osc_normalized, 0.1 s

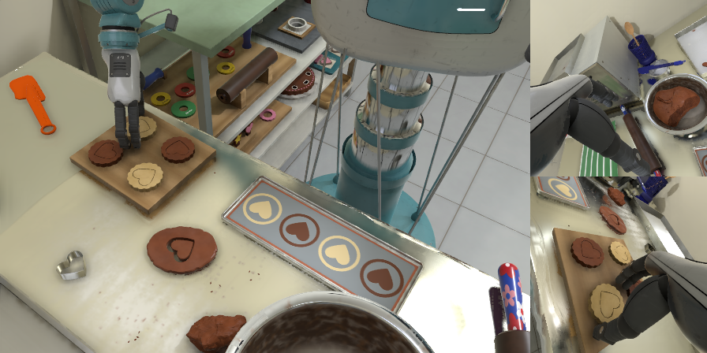R 256 -464 32, 1 0 -100, 97 23 1, 73, tips 15 3 124, 21 91 125, 4 91 125. L 512 38 407, 0 0 -100, -100 0 0, 96, tips 15 12 123, 21 -106 124, 4 -106 125. Base. Camera 848 -120 640, -65 -12 -75, -21 98 3

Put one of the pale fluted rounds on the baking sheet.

[-0.001, 0.000, -0.011, 0.000, 0.000, 0.000, -0.52, 0.000, 0.000, 0.000, 0.000, 0.000, 0.000, 0.000, 0.000, 0.000, 0.000, 0.000, 0.000, 0.000, 0.000, 0.000, -1.00, 0.000, 0.000, 0.000, 0.000, 0.000, 0.000, 0.000, 0.000, 0.000, 0.000, 0.000, 0.000]
